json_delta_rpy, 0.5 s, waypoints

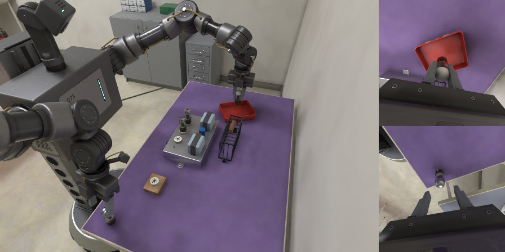R 363 -293 112, -4 -24 -97, 99 -16 0, 57. L 629 374 103, -1 0 -100, 100 -3 -1, 26. Camera 722 -500 700, -27 69 -67, 94 34 -3

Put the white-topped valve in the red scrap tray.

{"right": {"position": {"x": -0.7, "y": -1.0, "z": -5.8}}, "left": {"position": {"x": 1.8, "y": 0.9, "z": -9.7}, "rotation": {"roll": 0.0, "pitch": -0.5, "yaw": 0.0}, "grip": 0.00}}
